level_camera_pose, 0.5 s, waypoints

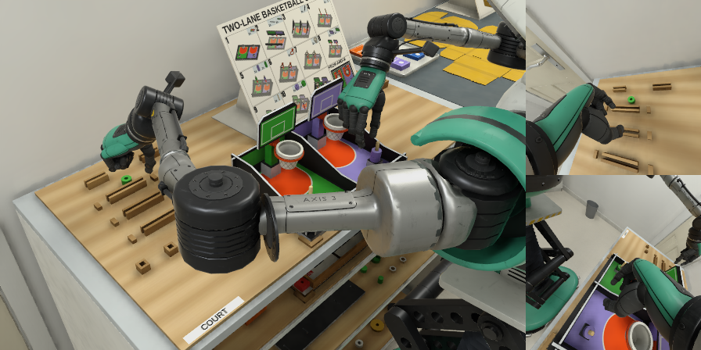R 214 567 843, 12 99 -10, -64 0 -77, 18, tips 15 24 124, 15 70 125, 6 44 74, -10 40 66, -22 39 60. L -256 600 791, 5 98 21, 96 1 -29, 23, tips 15 -20 124, 15 -73 125, 7 -44 74, -10 -41 66, -21 -39 59. Base. Camera 707, 0 62 78, 100 0 0
R553642461512599490436500423018t500500500i500500500m500500500r500500500l500500500 L436650448505598521596501471023t500500500i500500500m500500500r500500500l500500500 B500500500

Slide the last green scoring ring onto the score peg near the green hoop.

R571641476509599491429500429018 L428654458492597522595501532023m500501499
